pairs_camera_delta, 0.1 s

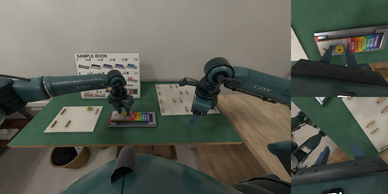R 204 79 418, 0 73 68, 47 -60 65, 66. L -116 83 524, 0 73 68, 95 21 -23, 40. Base. Camera 1371, 0 -73 -68

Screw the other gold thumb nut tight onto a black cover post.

R: position x=+0 y=+0 z=+0 rotation rx=+0.0 ry=+0.0 rz=+0.0 | L: position x=-1 y=-11 z=-10 rotation rx=+0.0 ry=-6.6 rz=-6.2 | base forward=+0 left=+0 turn_left=+0.0
